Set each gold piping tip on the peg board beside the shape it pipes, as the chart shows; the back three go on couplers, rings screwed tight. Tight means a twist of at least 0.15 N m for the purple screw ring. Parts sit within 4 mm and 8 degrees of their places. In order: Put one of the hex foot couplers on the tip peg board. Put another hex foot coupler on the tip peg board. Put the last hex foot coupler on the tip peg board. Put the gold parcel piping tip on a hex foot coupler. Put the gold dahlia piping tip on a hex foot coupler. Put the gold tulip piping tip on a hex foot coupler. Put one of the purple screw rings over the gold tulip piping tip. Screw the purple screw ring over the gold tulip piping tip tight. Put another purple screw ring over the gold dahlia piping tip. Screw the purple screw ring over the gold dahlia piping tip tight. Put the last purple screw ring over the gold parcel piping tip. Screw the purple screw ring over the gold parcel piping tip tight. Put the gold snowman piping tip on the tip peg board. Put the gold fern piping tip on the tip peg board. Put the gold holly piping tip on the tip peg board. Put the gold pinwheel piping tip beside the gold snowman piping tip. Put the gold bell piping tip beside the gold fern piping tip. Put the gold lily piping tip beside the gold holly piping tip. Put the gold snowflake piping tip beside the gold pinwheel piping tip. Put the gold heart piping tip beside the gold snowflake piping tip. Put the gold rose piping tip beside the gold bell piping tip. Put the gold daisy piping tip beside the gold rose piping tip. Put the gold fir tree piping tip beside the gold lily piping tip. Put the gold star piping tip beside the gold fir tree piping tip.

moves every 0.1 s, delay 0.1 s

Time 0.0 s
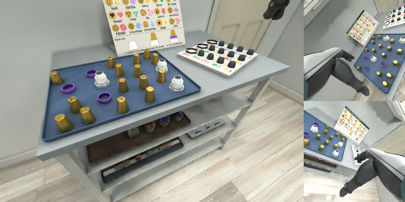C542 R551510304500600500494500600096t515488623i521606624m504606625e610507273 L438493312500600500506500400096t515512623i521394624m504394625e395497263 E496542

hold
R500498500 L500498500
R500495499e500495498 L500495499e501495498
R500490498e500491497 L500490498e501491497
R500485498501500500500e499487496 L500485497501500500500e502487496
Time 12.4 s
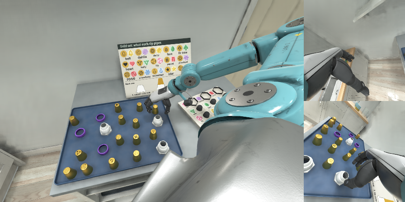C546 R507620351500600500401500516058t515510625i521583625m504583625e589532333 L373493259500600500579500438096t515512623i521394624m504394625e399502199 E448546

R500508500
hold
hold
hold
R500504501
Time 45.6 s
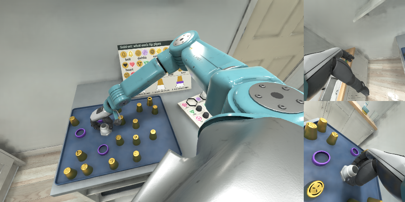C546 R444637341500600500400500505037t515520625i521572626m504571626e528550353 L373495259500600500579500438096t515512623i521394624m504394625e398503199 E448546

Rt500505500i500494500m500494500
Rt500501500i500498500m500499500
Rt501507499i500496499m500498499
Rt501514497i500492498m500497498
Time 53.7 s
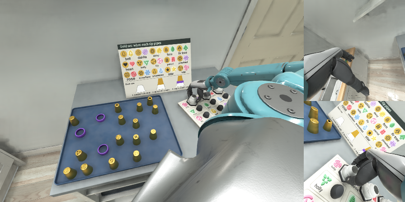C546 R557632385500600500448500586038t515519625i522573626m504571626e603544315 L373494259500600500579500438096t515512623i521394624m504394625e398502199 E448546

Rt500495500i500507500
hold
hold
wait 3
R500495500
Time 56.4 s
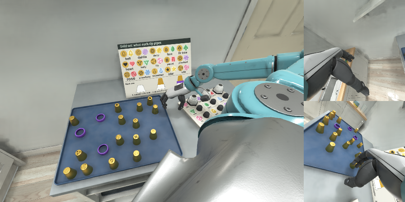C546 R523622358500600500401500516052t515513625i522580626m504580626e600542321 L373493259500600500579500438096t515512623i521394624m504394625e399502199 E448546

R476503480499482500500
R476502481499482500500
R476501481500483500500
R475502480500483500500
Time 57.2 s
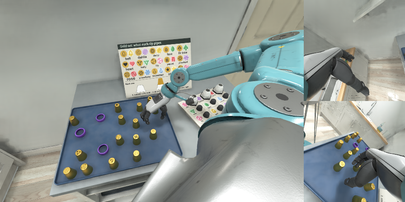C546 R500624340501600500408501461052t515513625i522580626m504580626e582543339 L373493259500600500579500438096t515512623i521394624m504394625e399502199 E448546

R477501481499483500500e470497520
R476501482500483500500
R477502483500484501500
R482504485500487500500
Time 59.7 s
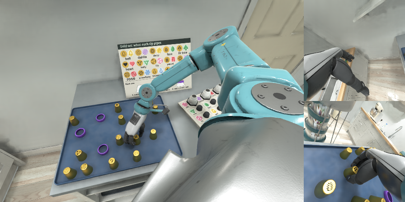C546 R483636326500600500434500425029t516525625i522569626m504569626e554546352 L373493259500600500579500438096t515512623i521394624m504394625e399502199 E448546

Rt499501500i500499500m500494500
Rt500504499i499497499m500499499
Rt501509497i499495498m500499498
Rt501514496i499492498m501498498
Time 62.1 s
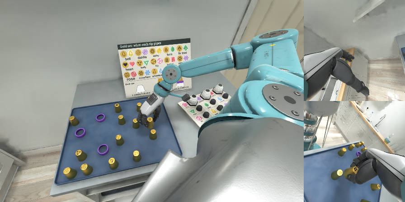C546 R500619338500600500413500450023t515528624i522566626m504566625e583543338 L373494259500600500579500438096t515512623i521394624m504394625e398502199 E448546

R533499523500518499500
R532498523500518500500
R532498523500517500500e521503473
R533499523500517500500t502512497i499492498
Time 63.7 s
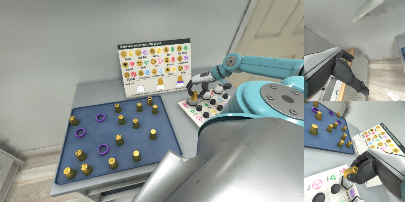C546 R556616376500600499414500551023t516528624i521565626m504566625e607545306 L373494259500600500579500438096t515512623i521394624m504394625e398502199 E448546

R532498523501517499500
R532499523500518499500
R532499523500518500500
R533498523500518500500
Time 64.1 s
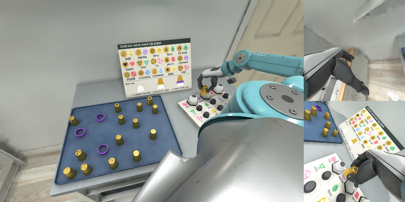C546 R570615386500600500430500571023t516528624i521565626m504566625e607544306 L373493259500600500579500438096t515512623i521394624m504394625e398502199 E448546

R533498523500518499500
R533498523501518499500
R532499523501517499500
R531500522500517500500
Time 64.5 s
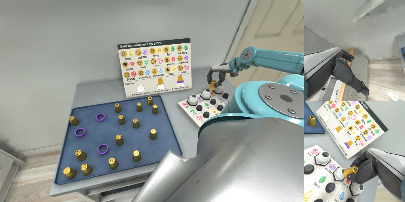C546 R584614396500600500451500587023t516528624i521565626m504566625e606543309 L373493259500600500579500438096t515512623i521394624m504394625e398502199 E448546

R527501520500516500500
R523502517501513499500
R520505513501511499500
R516507511500509499500
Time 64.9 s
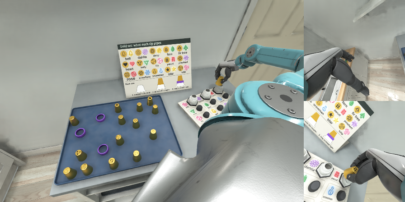C546 R596615405500600500472500596023t516528624i521565626m504566625e603543315 L373494259500600500579500438096t515512623i521394624m504394625e398502199 E448546

R510510507500506500500
R504511504500503500500
R502511502
R501509501
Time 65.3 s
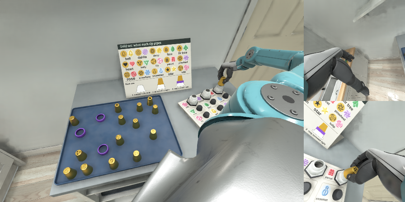C546 R601619408500600499482501598023t516528624i521565626m504566625e601545319 L373494259500600500579500438096t515512623i521394624m504394625e398502199 E448546

R500508499
R500507499
hold
hold
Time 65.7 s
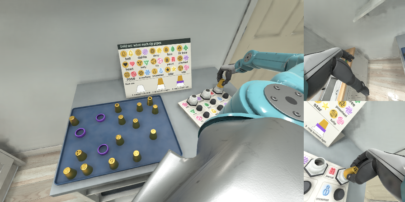C546 R601622408500600499482501598023t516528624i521565626m504566625e600547319 L373493259500600500579500438096t515512623i521394624m504394625e398502199 E448546

hold
R500502500
R499503501
R499504501
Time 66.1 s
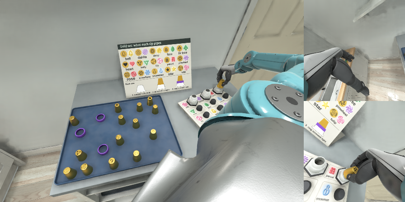C546 R601623408500600499482501598023t516528624i521565626m504566625e600547319 L373493259500600500579500438096t515512623i521394624m504394625e398502199 E448546

R499504501
R500504500
R501503499
hold
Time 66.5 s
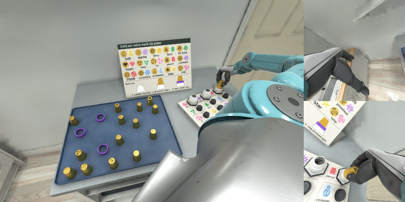C546 R600624408500600500482500598023t516528624i521565626m504566625e600548320 L373494259500600500579500438096t515512623i521394624m504394625e398502200 E448546

hold
Rt500509498i500494498m500497499
Rt500503500i500498500m500499500
Rt500499500i500501500m500501500
Rt500499500i500502500m500502500
R500502500500500500500t500498500i500502500m500502500
Rt500498500i500502500m500503500
R500500500t500494500i500506500m500505500
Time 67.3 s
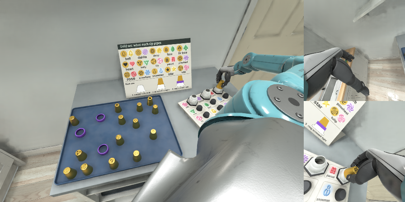C546 R601625408500600500482500598027t516526625i521568626m504568625e600548320 L373494259500600500579500438096t515512623i521394624m504394625e398502199 E448546

Rt500490500i500511500m500511500
Rt500490500i500510500
hold
hold
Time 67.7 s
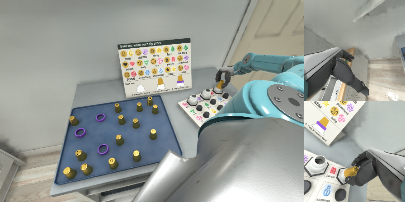C546 R601625408500600500482500598045t516517625i521577626m504577625e600548320 L373493259500600500579500438096t515512623i521394624m504394625e398502199 E448546

hold
hold
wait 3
R500495500
R500489500
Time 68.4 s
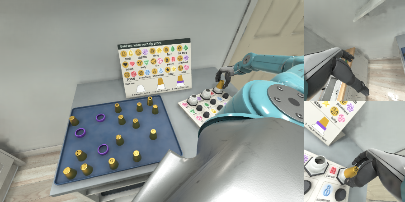C546 R601625408500600500482500598050t515514625i521579626m504579625e600548320 L373493259500600500579500438096t515512623i521394624m504394625e398502199 E448546

R500482500
R498479500
R490480497500499500500
R480484493500498500500
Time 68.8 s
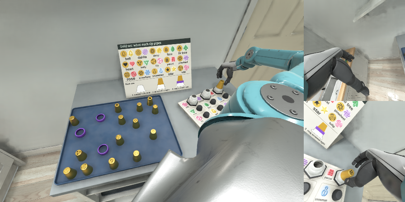C546 R600617408500600500482500598050t515514625i521579626m504579625e601544318 L373493259500600500579500438096t515512623i521394624m504394625e398502199 E448546

R469490489500497500500
R461495485500496500500
R456498482500496500500
R454500481500496500500e501486497
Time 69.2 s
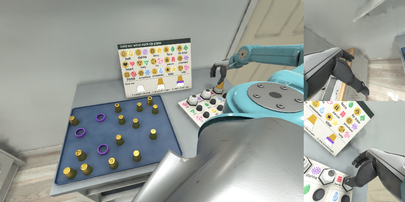C546 R586613403501600500477500597050t515514625i521579626m504579625e603537315 L373494259500600500579500438096t515512623i521394624m504394625e398502199 E448546

R452501480499495501500
R451501480499495501500
R452503479500495501500
R453503478500495501500
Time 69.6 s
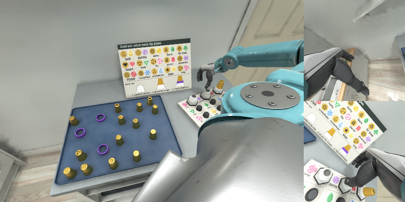C546 R565614394501600500470500595050t515514625i521579626m504579625e603532315 L373494259500600500579500438096t515512623i521394624m504394625e398502199 E448546

R454503478500495500500e499510503
R454503479500495500500
R453504479500496500500
R452504478499495500500
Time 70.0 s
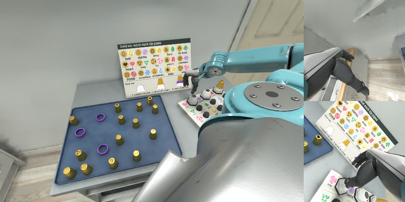C546 R546615385501600501463500593050t515514625i521579626m504579625e602535316 L373494259500600500579500438096t515512623i521394624m504394625e398502199 E448546

R453504477499495501500
R455504475500495501500
R456504474500495500500
R456504475500495500500
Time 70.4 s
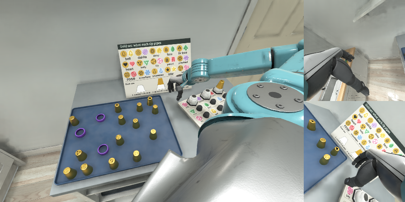C546 R523617374500600500456500590050t515514625i521579626m504579625e596539325 L373494259500600500579500438096t515512623i521394624m504394625e398502199 E448546

R456505475499495500500
R456505474499495500500
R456504472500495500500
R456504471500495500500
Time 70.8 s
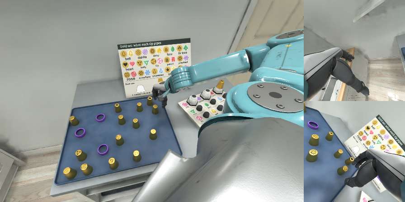C546 R507619364500600500451500587050t515514625i521579626m504579625e588541334 L373494259500600500579500438096t515512623i521394624m504394625e398502199 E448546

R457503471500495500500
R459503471500495500500e457505525
R460504470500495500500
R460504470500495500500
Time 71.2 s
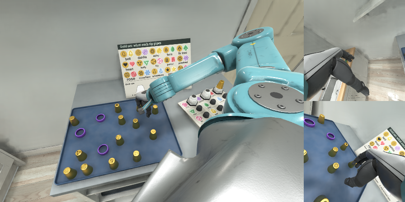C546 R489620352500600500444500583050t515514625i521579626m504579625e572544345 L373494259500600500579500438096t515512623i521394624m504394625e398502199 E448546

R460505468500495500500e448507516
R459504468500495500500
R460503467499495500500
R462503466499495500500e446509503
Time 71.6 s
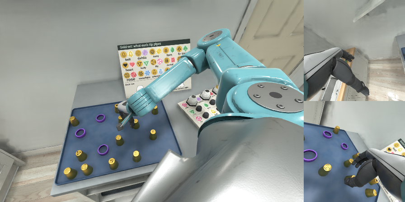C546 R471623338501600500438500579050t515514625i521579626m504579625e549548353 L373495259500600500579500438096t515512623i521394624m504394625e398503199 E448546

R462501466500495501500
R463501466500495501500
R463502467500496500500e449507491
R462503467500495500500
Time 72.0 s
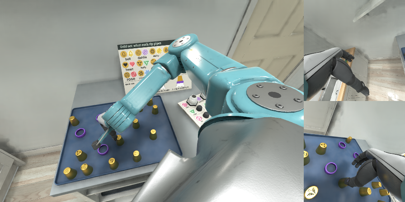C546 R455623324500600500433500574050t515514625i521579626m504579625e527552352 L373494259500600500579500438096t515512623i521394624m504394625e398502199 E448546

R462503466500495500500
R464503465500495500500e455508481
R463503465500495501500
R463502466500495501500
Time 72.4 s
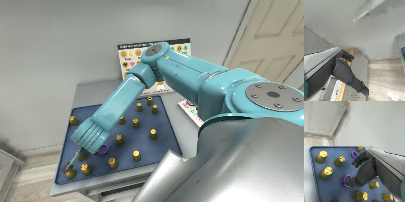C546 R439624309501600500428500569050t515514625i521579626m504579625e506555346 L373494259500600500579500438096t515512623i521394624m504394625e398502199 E448546

R466502468500496500500e465504476
R470502472500496500500
R476505477
R482509482500498501500
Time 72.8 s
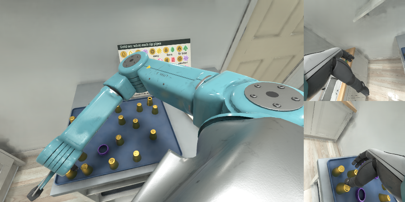C546 R424626295501600500424501565050t515514625i521579626m504579625e488558334 L373494259500600500579500438096t515512623i521394624m504394625e398502199 E448546

R488514490500498501500
R495519496
R499519499e499508496
R500515499
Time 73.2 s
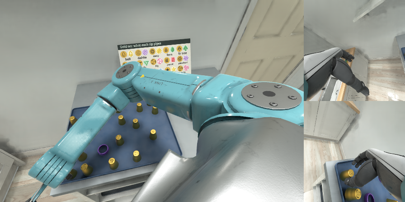C546 R421632293501600500423500564050t515514625i521579626m504579625e486562330 L373494259500600500579500438096t515512623i521394624m504394625e398502199 E448546

R500511500
R500510500
hold
hold
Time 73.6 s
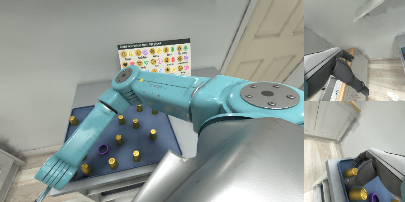C546 R421637292500600500423500564050t515514625i521579626m504579625e486564329 L373494259500600500579500438096t515512623i521394624m504394625e398502199 E448546

R500500500
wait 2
Rt500507500i500495500m500495500
hold
Rt500507500i500494500m500495500
Rt500505500i500494500m500495500
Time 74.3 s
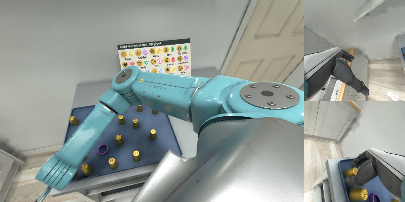C546 R421637292500600500423500564040t516520625i521575626m504575625e486564329 L373494259500600500579500438096t515512623i521394624m504394625e398502199 E448546

Rt499505500i500494500m500495500
Ri500494500m500495500
Rt500505500i500494500m500495500
Rt500505500i500494500m500495500
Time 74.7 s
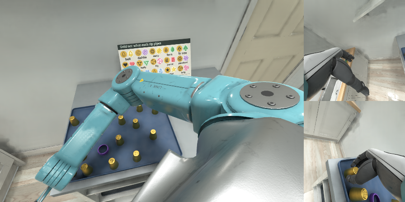C546 R421637292500600500423500564029t515525625i521568626m504569625e486564329 L373494259500600500579500438096t515512623i521394624m504394625e398502199 E448546

Rt500506500i500494500m500495500
Rt500502499i500498499m500499500
Rt500506498i500496498m500499499
Rt501511497i499494498m500498499
Rt501514497i499492498m500496499
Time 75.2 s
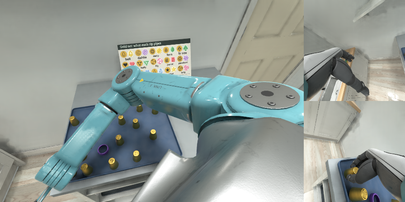C546 R421637292500600500423500564024t515527624i521564625m504567625e486564329 L373494259500600500579500438096t515512623i521394624m504394625e398502199 E448546

Rt501512497m500496499
Rt501512497i500492498
Rm501495498
hold
hold
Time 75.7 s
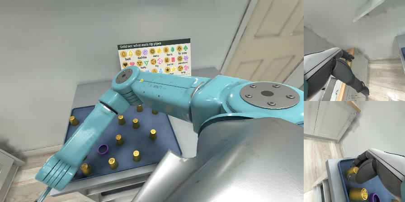C546 R421637292500600500423500564022t515528624i522564625m504567625e486564329 L373494259500600500579500438096t515512623i521394624m504394625e398502199 E448546

R500495500
R500488500
R500481500
R500476501
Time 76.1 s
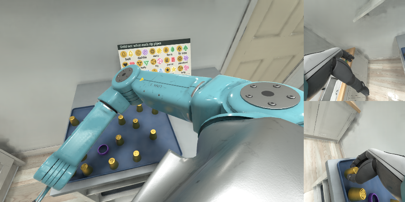C546 R421634292500600500423500564022t515528624i522564625m504567625e486562330 L373494259500600500579500438096t515512623i521394624m504394625e398502199 E448546

R501473502e499483507
R503473504
R511478512500502500500
R520486521500504500500
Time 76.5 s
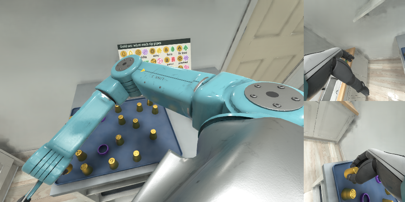C546 R422623293500600500423500564022t515528624i522564625m504567625e486557332 L373494259500600500579500438096t515512623i521394624m504394625e398502199 E448546

R528493529500505500500e527491523
R533496534500506499500
R535498537500506499500
R536499538500506500500e542494523
